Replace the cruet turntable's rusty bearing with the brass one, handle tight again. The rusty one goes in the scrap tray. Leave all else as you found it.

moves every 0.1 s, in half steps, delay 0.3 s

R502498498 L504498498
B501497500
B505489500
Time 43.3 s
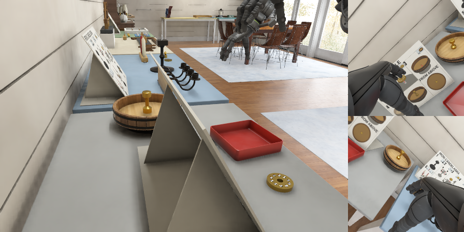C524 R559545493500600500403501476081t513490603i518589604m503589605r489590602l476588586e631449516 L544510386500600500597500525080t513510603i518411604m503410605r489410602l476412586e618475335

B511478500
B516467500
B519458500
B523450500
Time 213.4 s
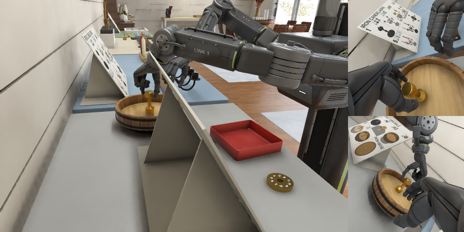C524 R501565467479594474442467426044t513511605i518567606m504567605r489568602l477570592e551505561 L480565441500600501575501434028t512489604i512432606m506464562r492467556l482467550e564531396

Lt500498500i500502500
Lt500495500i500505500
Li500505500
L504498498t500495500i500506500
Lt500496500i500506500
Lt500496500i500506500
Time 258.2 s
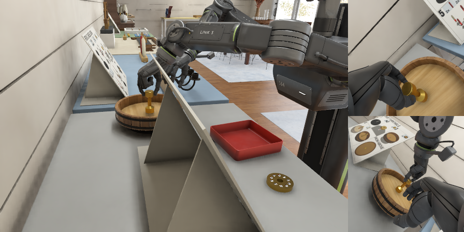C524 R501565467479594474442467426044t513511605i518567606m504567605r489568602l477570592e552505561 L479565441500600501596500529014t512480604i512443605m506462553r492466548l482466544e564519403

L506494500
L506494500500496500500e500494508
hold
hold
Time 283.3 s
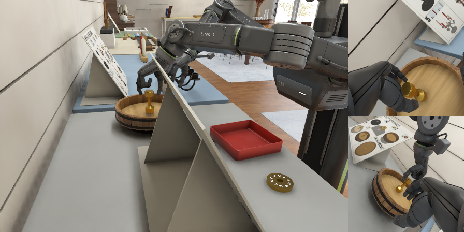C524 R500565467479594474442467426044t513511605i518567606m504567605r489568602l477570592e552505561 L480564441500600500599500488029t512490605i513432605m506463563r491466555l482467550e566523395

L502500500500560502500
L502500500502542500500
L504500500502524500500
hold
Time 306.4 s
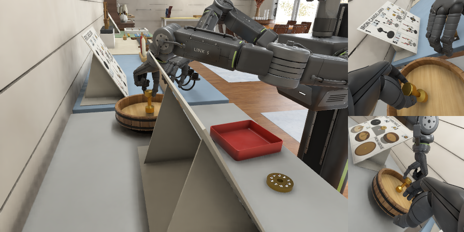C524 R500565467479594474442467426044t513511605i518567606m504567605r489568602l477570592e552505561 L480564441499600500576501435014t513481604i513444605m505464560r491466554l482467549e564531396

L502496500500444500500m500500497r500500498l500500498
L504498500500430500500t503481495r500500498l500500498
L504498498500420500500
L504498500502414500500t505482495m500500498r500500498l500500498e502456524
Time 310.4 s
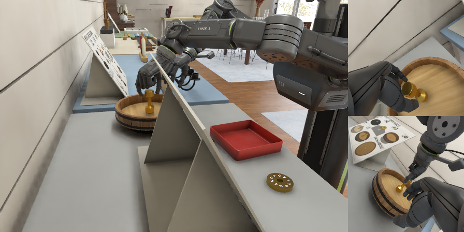C524 R500565468479594474442467426044t513511605i518567606m504567605r489568602l477570592e552505561 L479564441499600499588501547028t513489604i513433605m505464562r492466553l483467548e564518408

L502498502502516498500
L502498500500532500500r500500501l500500501
L502498498500550500500
L502498496500564500500
L504498498502576500500
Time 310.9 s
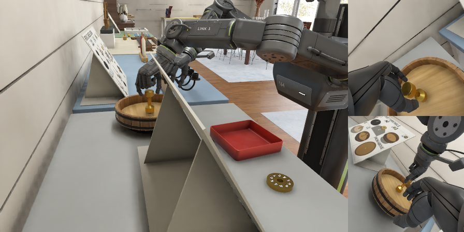C524 R500565468479594474442467426044t513511605i518567606m504567605r489568602l477570592e552505561 L479564441500600500590500543028t513489604i513433605m505464562r492466555l482468549e564518407

L502498498502584502500e510526450
L502498498502588502500
L502496498500590502500
L502498498500586502500
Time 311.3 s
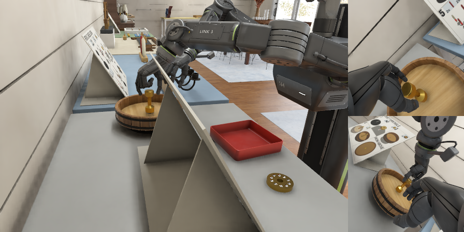C524 R500565467479594474442467426044t513511605i518567606m504567605r489568602l477570592e552505561 L480564441500600500600500502028t513489604i513433605m505464562r492466556l482468550e565521398

L502498498502578500500
L502500498502566500500
L502500498502554500500
L504500500500534502500
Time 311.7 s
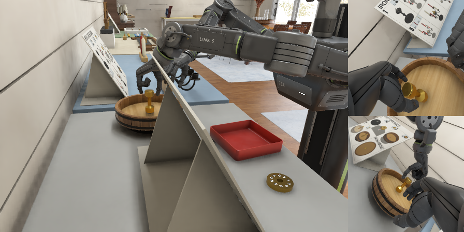C524 R500565467479594474442467426044t513511605i518567606m504567605r489568602l477570592e552505561 L480564441500600500589500455028t513489604i513433605m505464562r492466556l482468550e565527395

L504498500500518502500
L504498500
hold
hold
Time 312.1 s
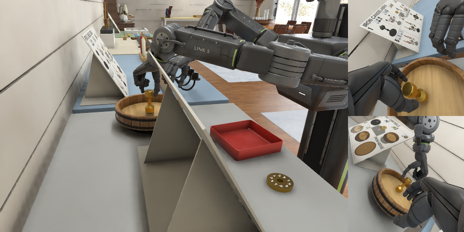C524 R500565467479594474442467426044t513511605i518567606m504567605r489568602l477570592e552505561 L480564441500600500576501435028t513489604i513433605m505464562r492466556l482468550e564531396

Lt500499500
Lt500495500i500505500
hold
Lt500495500
Lt500496500i500504500
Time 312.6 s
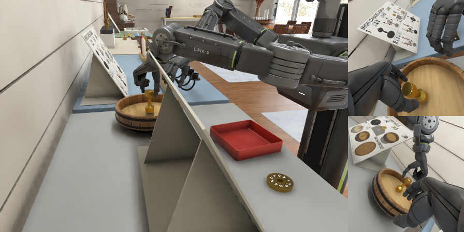C524 R500565467479594474442467426044t513511605i518567606m504567605r489568602l477570592e552505561 L480564441499600500575501434027t513488604i513434605m505464562r492466556l482468550e564531396

Lt500496500i500504500
Lt500496500
Lt499496500i499504500
Lt499501500
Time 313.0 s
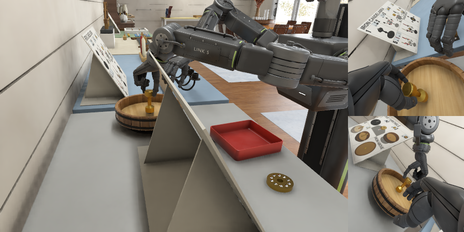C524 R500565467479594474442467426044t513511605i518567606m504567605r489568602l477570592e552505561 L480564441499600500576501434018t513482605i513439605m505464562r492466556l482468550e564531396

Lt500501500i500504500
Lt501494499i501504499
Lt501486497i502510497m500500498r500500498l500500498
Lt501480495i502516495m500500497
L504498500500490500500r500500497l501500498
L502498500500478500500i502516495m500500497l501500498
L502498500500458500500r500500498e508478492
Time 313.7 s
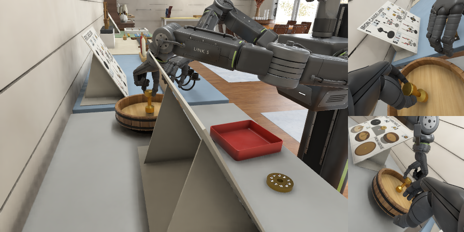C524 R500565467479594474442467426044t513511605i518567606m504567605r489568602l477570592e552505561 L480564441499600500576501434014t513480604i513443605m505464561r492466555l482468549e564531396

L502498500500442500500t502482495m500500497r500500498l500500498
L504498500500428500500
L504498500500420500500t503482495m500500497r500500498l500500498
L502498500502414502500
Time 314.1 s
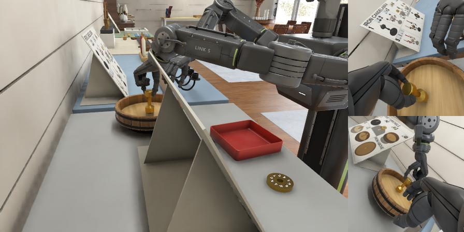C524 R501565467479594474442467426044t513511605i518567606m504567605r489568602l477570592e552505561 L480564441500600500587500450014t511480605i513443605m505464557r492466552l483468546e565528395

L502498498500410502500t504482495m500500498r500500498l500499498e496460538
L502498498500412502500
L502498500500416500500
L502498500500426500500m500499499r499499499l500499499
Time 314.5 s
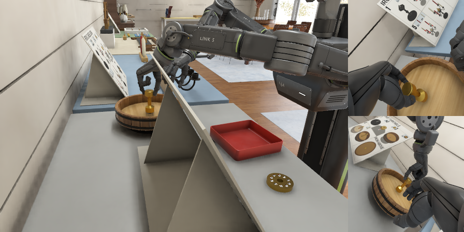C524 R500565467479594474442467426044t513511605i518567606m504567605r489568602l477570592e552505561 L480564441500600501600500495014t511480604i513443605m505464554r492466549l483467544e566522397

L504498500500438500500
L504498502498456500500
L504496502
L504494502500488500500t504482495r500499499l500499500
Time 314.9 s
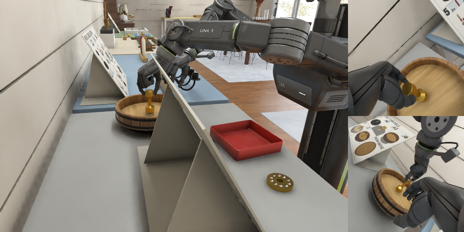C524 R500565468479594474442467426044t513511605i518567606m504567605r489568602l477570592e552505561 L479564441500600501594500533014t512480604i513443605m505463553r492466548l482466543e564518405

L504494502500496500500
hold
hold
hold
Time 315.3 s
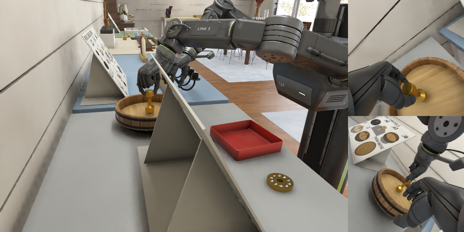C524 R500565467479594474442467426044t513511605i518567606m504567605r489568602l477570592e552505561 L479564441500600500588500547014t512479604i513443605m505463553r491465548l482465543e564518408

L504498500
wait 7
Lt505484496i502515496r500499500
Lt502493499i501507499
Lt500501500i500499500r500501500
L502498500r500501500
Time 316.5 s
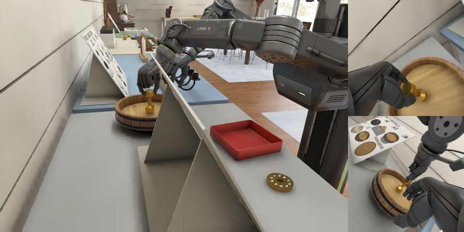C524 R500565467479594474442467426044t513511605i518567606m504567605r489568602l477570592e552505561 L479564441500600500588500547014t512479604i513443605m505463553r491465547l482465543e564518408

Lt500502500i500499500
Lt500502500i500499500
Lt500504500i500497500
Lt500508500i500492500m500501504r500501502l500502502
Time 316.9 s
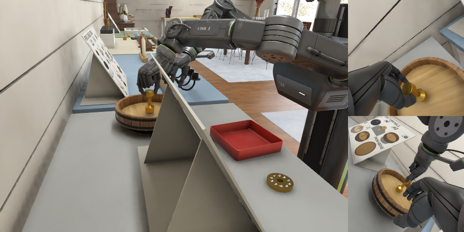C524 R500565468479594474442467426044t513511605i518567606m504567605r489568602l477570592e552505561 L479564441500600500588500547017t512481605i513440605m505463553r492465548l482465543e564518408

Li500494500m500500505r500501505l501502503
Li500496500m500500505l500500504
Lm500500505l500500502
Lm500500504r500500502l500500501
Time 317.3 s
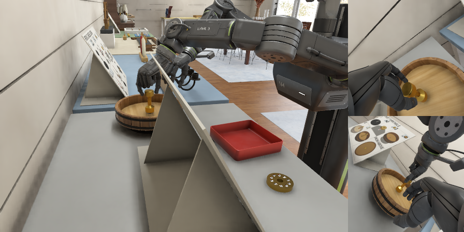C524 R500565468479594474442467426044t513511605i518567606m504567605r489568602l477570592e552505561 L479564441500600500588500547026t512488605i513434605m505463556r492466550l482467545e563518408

Lt501500500m500500503l500500501
Lr500500502
L502500500l500500501
L502500500500510500500r500500502l501501503
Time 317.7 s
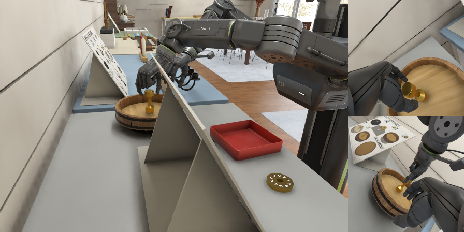C524 R500565468479594474442467426044t513511605i518567606m504567605r489568602l477570592e552505561 L479564441500600500588500547029t513489605i513433605m505463562r492466554l482466547e564518408

L504500500500524500500
L504498500500544500500l500500501
L504498498500560500500
L502498498502572500500
L502498498502582502500e510524448
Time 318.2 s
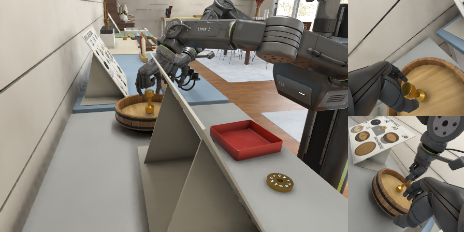C524 R500565468479594474442467426044t513511605i518567606m504567605r489568602l477570592e552505561 L479564442500600500593500537029t513489605i513433605m505463562r492466556l482467550e564519406

L502500498502588502500
L502498498500590502500
L502498496500588502500
L502498498502582502500
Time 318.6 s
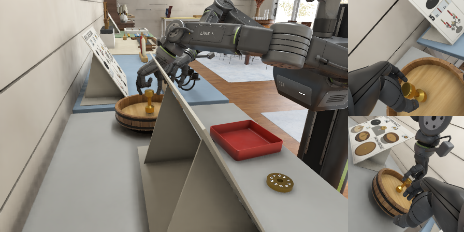C524 R500565467479594474442467426044t513511605i518567606m504567605r489568602l477570592e552505561 L480564442500600500599500488029t513489605i513433605m505463562r492466556l482467550e566522397

L502498496502572500500
L504498498502560500500
L504498498502542502500
L504498500500524502500
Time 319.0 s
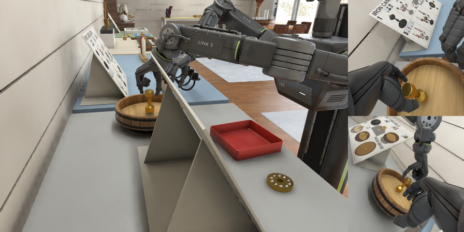C524 R500565467479594474442467426044t513511605i518567606m504567605r489568602l477570592e552505561 L480564441500600500584500446029t513489605i513433605m505463562r492466556l482467550e565529395

hold
hold
hold
hold
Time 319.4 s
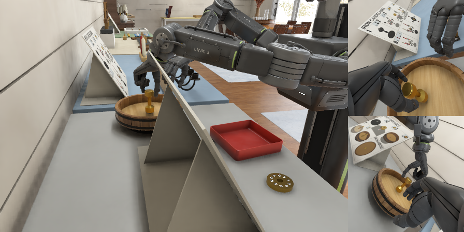C524 R500565467479594474442467426044t513511605i518567606m504567605r489568602l477570592e552505561 L480564441499600500575501434029t513489605i513433605m505463562r492466556l482467550e564531396

Lt500496500i500504500
Lt500495500i500505500
Lt500495500i500505500
Lt500496500i500505500
Lt500496500i500505500
Lt500496500i500505500
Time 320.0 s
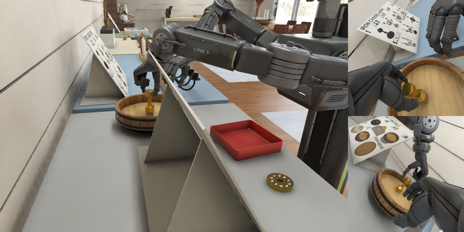C524 R500565467479594474442467426044t513511605i518567606m504567605r489568602l477570592e552505561 L480564441499600500575501434022t513485605i513437605m505463562r492466556l482467550e564531396

Lt500496500i500505500
Lt499500500i500503500
Lt500494499i501506499r500500499
Lt501487497i502512496m500500498r500500498l500500498
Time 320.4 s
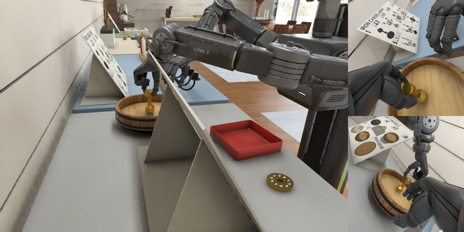C524 R500565468479594474442467426044t513511605i518567606m504567605r489568602l477570592e552505561 L480564441499600500575501434016t513481605i513443606m505463562r492466555l482467549e564531396

Lt502481495i503518494m500500497r500500497
Li502517494l501500498
L504498498500496500500t502481495i502517495m500500497r500500498l501499498
L502498498500482500500r500500498
L502498498500466500500m500500497r500500498l500500498e506482492
L502498500500448500500
L504498498500434500500t502482495i501518494m500500498r500500498l500500498
L504498498502424500500m500500498r500500498
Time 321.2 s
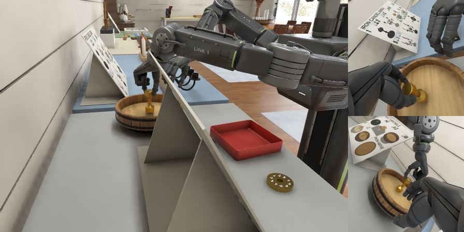C524 R500565467479594474442467426044t513511605i518567606m504567605r489568602l477570592e552505561 L480564441500600500580500440014t513480605i514443605m505463557r492466551l482466546e564530395

L504500498502416500500e504458518
L502500498500412500500
L502500498500410502500m500499498r500499499l500499499
L502500500500414502500
